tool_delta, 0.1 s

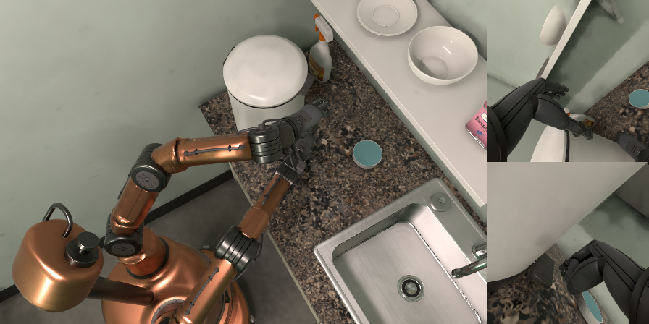R 94 1271 591, 23 85 47, 45 -52 72, 0, tips 18 37 68, 14 42 105, 5 36 62, -9 34 56. L 95 936 482, 21 92 33, -71 38 -59, 81, tips 13 7 104, 17 -86 105, 3 -86 105, -10 -87 102. Camera 1354, -9 92 38, 100 10 0

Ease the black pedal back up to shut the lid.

R485483463511499503500t500500500i500499500m500500501r500500500 L500500500500500500499t500500500i500500500m500500499r500499500
